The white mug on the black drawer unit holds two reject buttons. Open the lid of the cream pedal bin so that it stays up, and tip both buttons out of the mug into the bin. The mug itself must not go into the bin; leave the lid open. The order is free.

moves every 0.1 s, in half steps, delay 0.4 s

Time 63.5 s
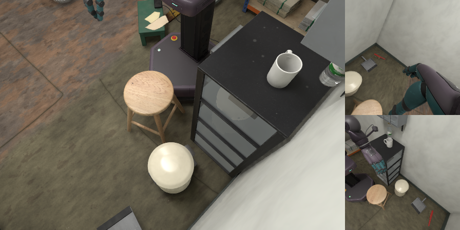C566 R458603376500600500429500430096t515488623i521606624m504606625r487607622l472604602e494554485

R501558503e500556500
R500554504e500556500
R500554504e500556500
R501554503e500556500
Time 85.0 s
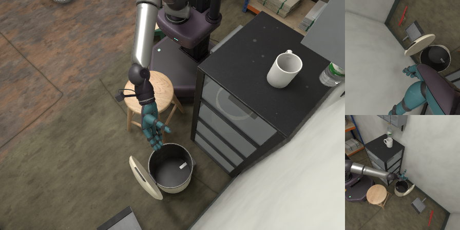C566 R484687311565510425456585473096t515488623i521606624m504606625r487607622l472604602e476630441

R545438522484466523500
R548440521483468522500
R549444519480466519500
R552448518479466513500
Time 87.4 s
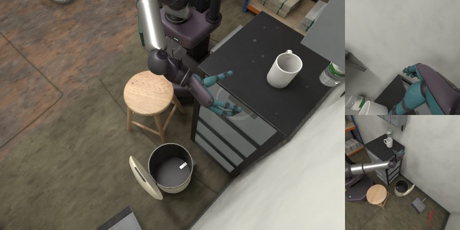C566 R541647335596519519516516402096t515488623i521606624m504606625r487607622l472604602e468634440

R534488517490484501500
R522492510
R510496506497496501500
hold
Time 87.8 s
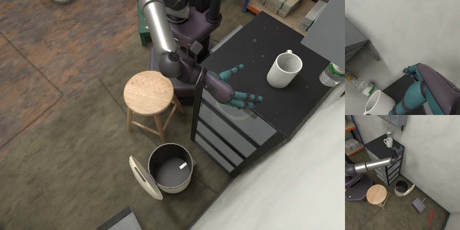C566 R552644340591524533533504406096t515488623i521606624m504606625r487607622l472604602e471637435

hold
R501498503498500499500
hold
hold
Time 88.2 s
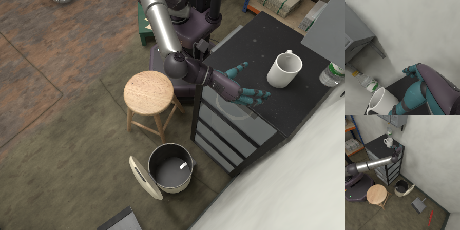C566 R555644341589526537538501408096t515488623i521606624m504606625r487607622l472604602e473639433

hold
R503500506
R507504511
R515508518500498500500
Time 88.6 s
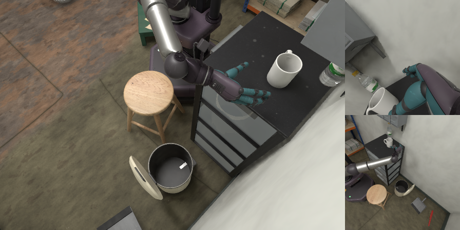C566 R555643341589526537538500408096t515488623i521606624m504606625r487607622l472604602e473639433

R521512524
R529518530500496500500
R534522533
R539524536500496500500
R540524535
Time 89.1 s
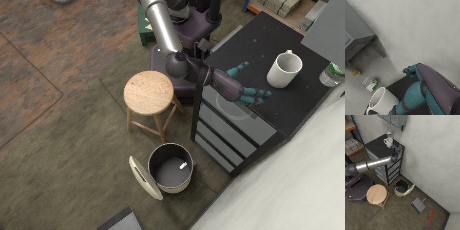C566 R556644342589526537538500408096t515488623i521606624m504606625r487607622l472604602e473638433

R543522534500496500500
R544520532
R547518530
R548516528
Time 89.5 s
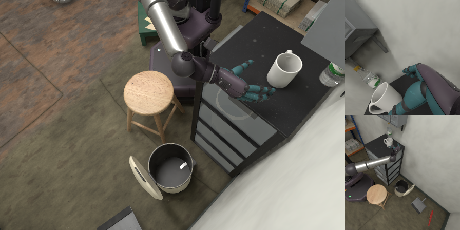C566 R561648347589526539540500408096t515488623i521606624m504606625r487607622l472604602e472637435

R549512526
R548510525
R548510525
R546512524
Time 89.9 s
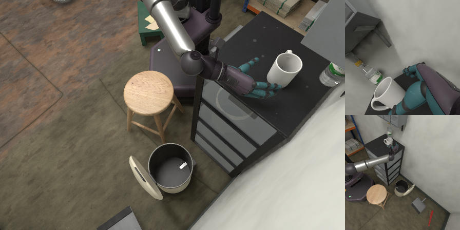C566 R568651352588525540542500409096t515488623i521606624m504606625r487607622l472604602e473636436

R545514526
R540512523
R533508519
R524504514
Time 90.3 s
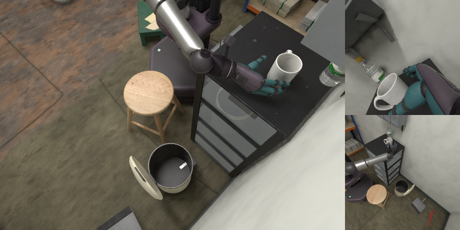C566 R576654355588525540542500409096t515488623i521606624m504606625r487607622l472604602e474635436

hold
R508500507
hold
hold
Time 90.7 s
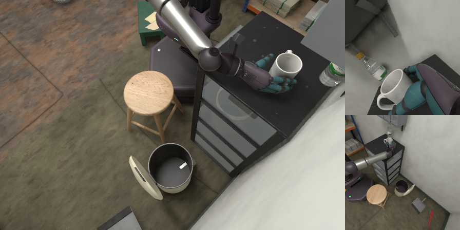C566 R583656359588525540542500409096t515488623i521606624m504606625r487607622l472604602e476634436

hold
R503498502t500504501i500495501m500495500r500495500l500497502
R506498501
Rt500506501i500493501m500495500r500495500l500497502
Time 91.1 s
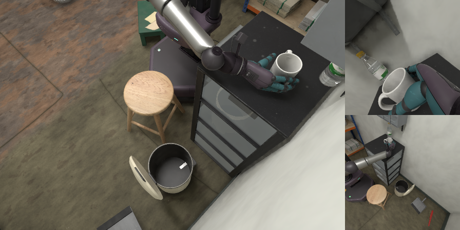C566 R585656359588525540542500409096t515488623i521606624m504606625r487607622l472604602e476634436

Rt500507500i500494500m500495500r500495500l500496502
Rt500506500i500495500m500495500r500495500
Rt500505500i500496500m500495500r500495500l500497501
Rt500506500i500495500m500495500r500495500
Rt500506500i500495500m500495500r500495500
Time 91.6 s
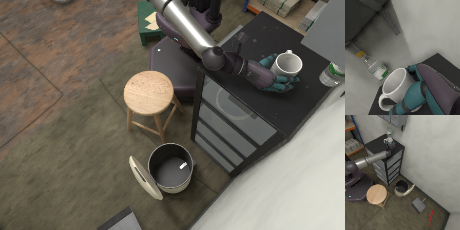C566 R585656359588525540542500409093t515492624i521600625m504601625r488601622l472601604e477635435

Rt500506500i500501500m500495500r500495500l501491503
Rt500506500i500502500m500495500r500495500l501485504
Rt500507500i500495500m500499500r500495500l500494503
Rt500520500i499487501m500495500r500497500
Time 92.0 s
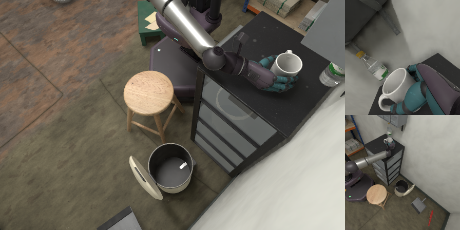C566 R586656359588525540542500409079t515500624i521593625m504595625r488595622l472597606e477635435

Rt501533496i499482500m500491499r500496500
Rt502537495i499482500m500490499r500495500l501499500
Rt502537494i500481499m500489499l501500500
Rr500494500
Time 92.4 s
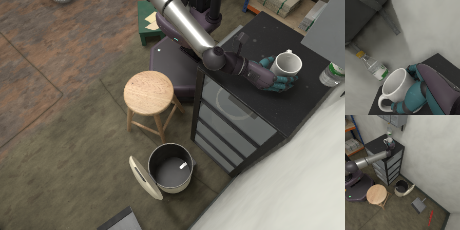C566 R586656359588526540542500409074t515504624i521593625m504592625r488591622l473586609e477635435

Rl500499500
Rl500499500
hold
Rl500499500
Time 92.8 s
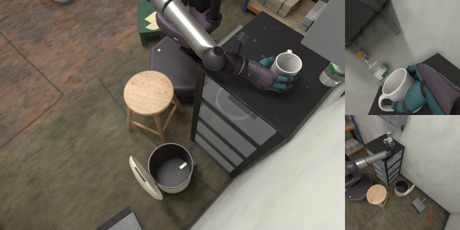C566 R586656359588526540542500409069t515506625i521590625m504591625r487591621l473589609e477635435

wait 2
R501492503
R500484504r501494500l500498501
R500472504
R500460504
R497454501l500501500
R494452499
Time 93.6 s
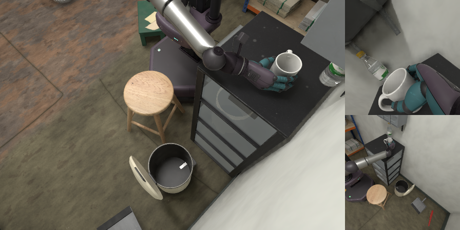C566 R586656359588526540542500409069t516506625i521590625m504591625r487591621l473588609e477635435

R494462499
hold
hold
hold
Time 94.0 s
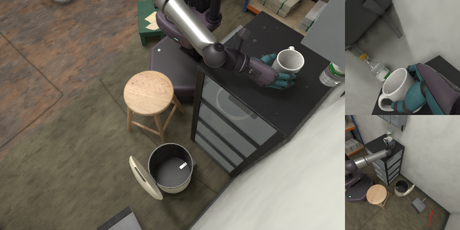C566 R585651359588525540542500409069t515506625i521590625m504591625r487591621l472588610e478633437

hold
hold
hold
R489496498500502500500
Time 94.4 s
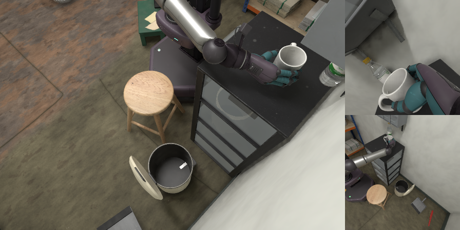C566 R585647359588526540542500409069t515506625i521590625m504591625r487591621l472588609e479632438

R479492492500506500500
R461488484500510500500
R446486478500516500500
R430484473500520500500
R419482469500524500500
R410482464499526502500
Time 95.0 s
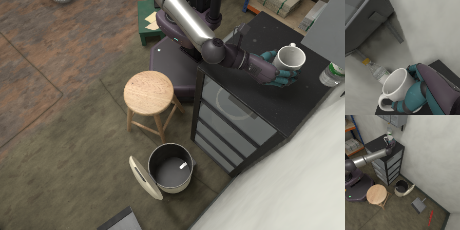C566 R583647358589525539540500408069t515506625i521590625m504591625r487591621l472588609e479632438

R403482460499526502500
R401484459500526500500
R404486458500524500500
R406488459500524500500
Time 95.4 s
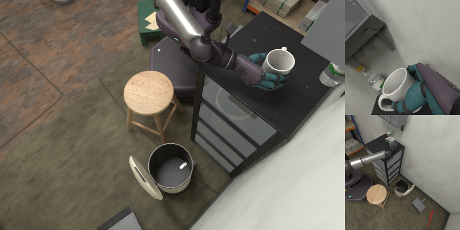C566 R572644353592525529530500405069t515506625i521590625m504591625r487591621l472588609e475629442

R408492459500524500500
R408498456500522500500
R409502457500522500500
R409510454500522500500t501536494
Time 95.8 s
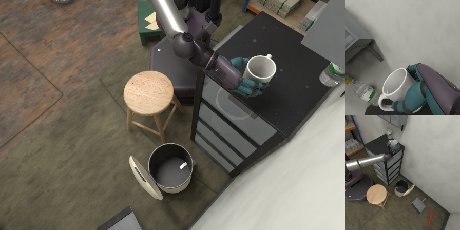C566 R557642345595526515516500401069t515506625i521590625m504591625r487591621l472588609e471627447

R408514456500524500500
R409520457498524499500
R413528459498524499500
R416538461500524500500
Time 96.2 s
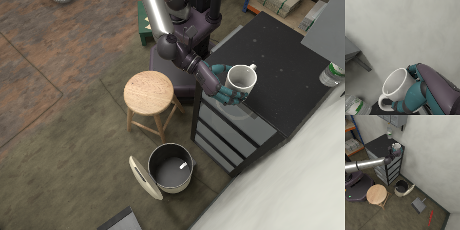C566 R542642337597526503503501400069t515506625i521590625m504591625r487591621l472588609e467627449

R421546461500522500500e479516492
R424554463500522500500
R428562468500520500500
R434570474500520500500
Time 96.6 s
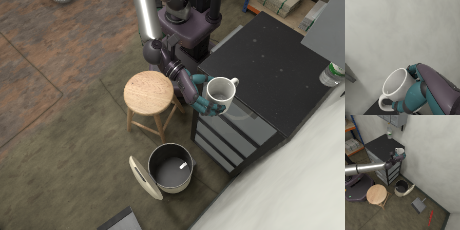C566 R528646329596525490490500400069t515506625i521590625m504591625r487591621l472588609e464629449

R438576480499518502500
R445582487500518500500
R447586492500516500500
R455588495500516500500
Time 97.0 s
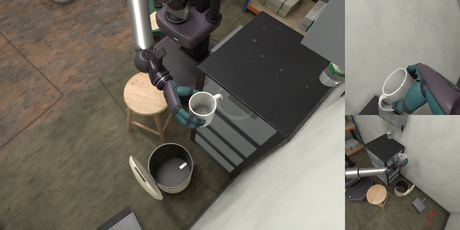C566 R515656323594525479478500402069t515506625i521590625m504591625r487591621l472588609e459632448

R460590493500516500500
R467594493500516500500
R472598493500516500500
R475598495503516499500
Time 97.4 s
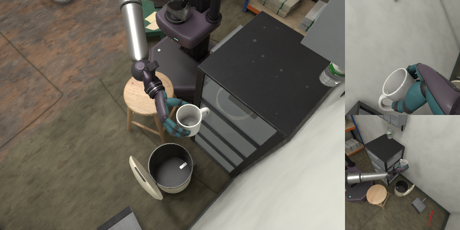C566 R507667320592525471470500405069t515506625i521590625m504591625r487591621l472588609e452638446

R477596496506516497500
R478596499510516494500
R476600498514516492500
R479602497517518491500
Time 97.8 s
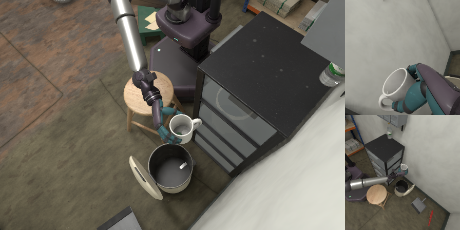C566 R501685317589526462461500408069t515506625i521590625m504591625r487591621l472588609e442649445

R481604496517518491500
R483604497517518491500
R485604498518518489500
R486602501519518488500e486602496
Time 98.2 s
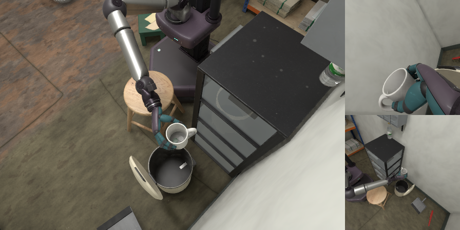C566 R497701316586525456453507412069t515506625i521590625m504591625r487591621l472588609e433665443

R490598506520518486500
R494594506522518483500
R499590506523518481500
R504586505524518479500
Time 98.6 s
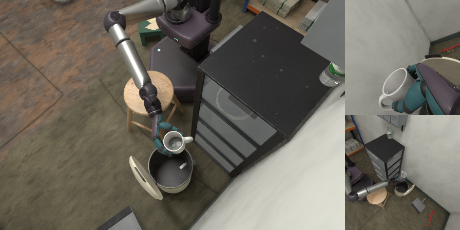C566 R494718315582525450445518419069t515506625i521590625m504591625r487591621l472588609e429681442

R504582505525518480500t503536494
R502578504526518478500e512552491
R501576505526518478500e512544491
R503576506525518477500e513550494
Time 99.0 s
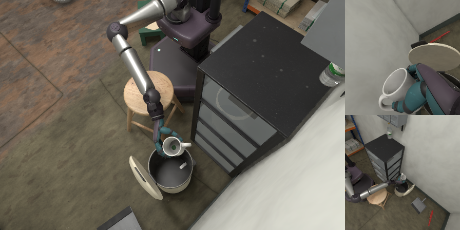C566 R493734315580524444439533428069t515506625i521590625m504592625r487591621l472588609e427696442

R504574509525518477500e514542492
R506574510525520477500e514538492
R505572512525520477500e514534492
R508572514524518479500e516536493
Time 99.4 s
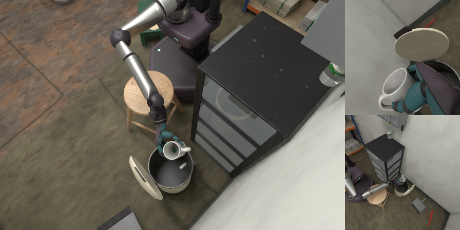C566 R493746316577523440438548438069t515506625i521590625m504592625r487591621l472588609e429704440

R512570516524518479500e516540496
R513568517526518478500
R513564514526518478500
R509556512524516479500
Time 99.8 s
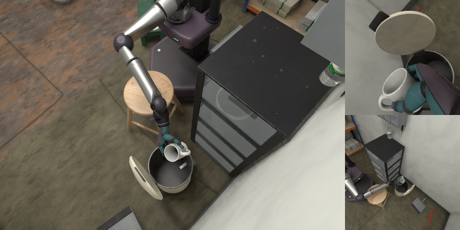C566 R493760317573522435439565454069t515506625i521590625m504592625r487591621l472588609e431711439

R506546510519514483500
R504536509515512486500
R503526506510508490500
R504514505
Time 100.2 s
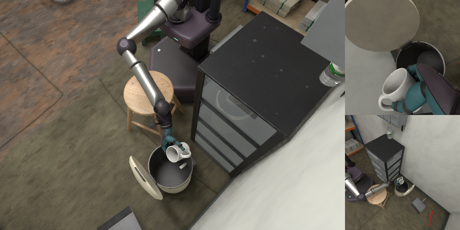C566 R495771319569523431444577470069t515506625i521590625m504592625r488591621l472588609e434717439

R502506504504502498500
R501500503
hold
hold
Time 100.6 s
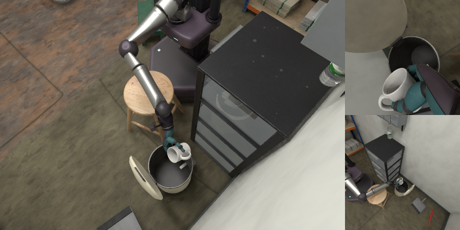C566 R496777320566524429448583480069t515506625i521590625m504592625r488591621l472588609e435720438

R500498500505506491500
R501500498511510485500
R502502497515514478500e510514494
R505504496517516475500
R505504496517516475500
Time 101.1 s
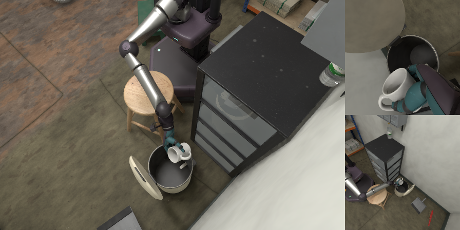C566 R496778320566524429449584482069t515506625i521590625m504592625r488591621l472588609e436720438

R502504497518516473500
R498502496517516475500
R498502496517516475500
R498504496515516474500
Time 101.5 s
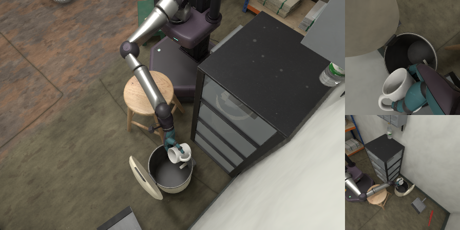C566 R496779319563523426457590491069t516507625i521590625m504592625r488591621l472588609e437721437

R498504496515516474500
R497506498516516472500
R495504497516516472500
R495504497516514472500
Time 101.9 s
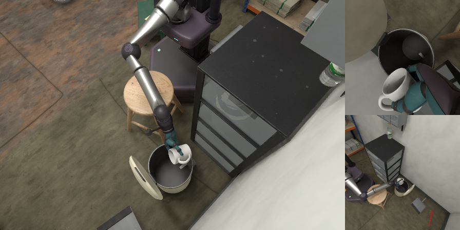C566 R496780318559522422469595503069t516507625i521590625m504592625r488591621l472588609e438723436

R495500497513514473500
R495500497513512473500t500535494m501489499r500494501
R492498498513512473500
R492498498513512473500
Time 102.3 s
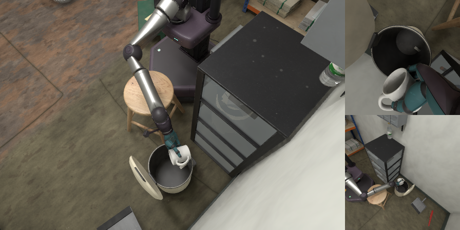C566 R495781317555520419485598514069t516507625i521590625m504592625r488591621l472588609e440725436

R491498499513512473500
R491498499512512472500
R491498499513512470500
R491500499513512470500
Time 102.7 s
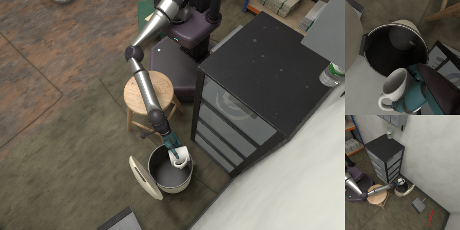C566 R494781316552519417501598522069t516507625i521590625m505592625r487591622l472588609e441728436

R492502498513512470500e506506497
R491502499512512472500
R490498501512512472500e500498500
R489496503512512472500e499500502
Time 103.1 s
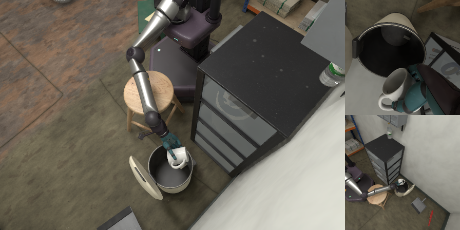C566 R493782316549517415517594529069t516507625i521590625m505592625r487591622l472588609e442731437

R489496503512512472500e499502502
R489496503510512471500e498504503
R489496503510512471500e497500501
R489496503510510471500e497498501
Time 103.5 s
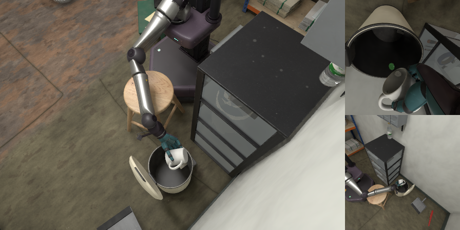C566 R491782316546516413534588533069t516507625i521590625m505592625r487591622l472588609e443732437

R486496504510510471500e497496501
R488498505510510471500e497498501
R488498505509510473500e498500503
R493498505506508478500e499500502
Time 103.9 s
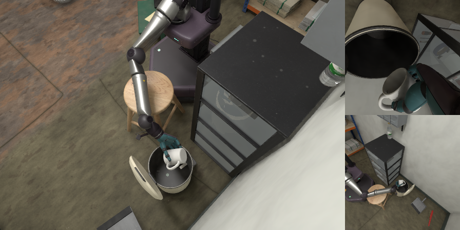C566 R490782316542514410550579536069t516507625i521590625m505592625r487591622l472588609e442732438

R495498504503504488500e499500502
hold
hold
R502496501
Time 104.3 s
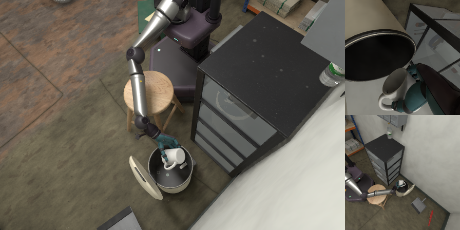C566 R487782316539513409564568537069t516507625i521590625m505592625r487591622l472588609e442732438

hold
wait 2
R502496501498498503500
R504496500498498508500
R505496499494494515500
